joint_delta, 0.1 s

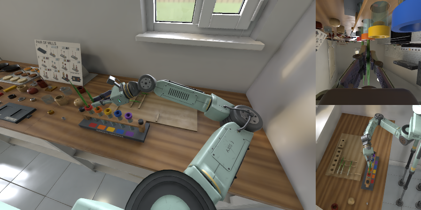R joints 39 89 -79 126 134 -37 140, 501 367 168, -33 88 -34, -94 -35 0, 7. Torso joints 617. Base. Camera 235 20 499, 68 18 -71, 25 -97 0

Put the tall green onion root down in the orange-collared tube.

R501499494502495502499499
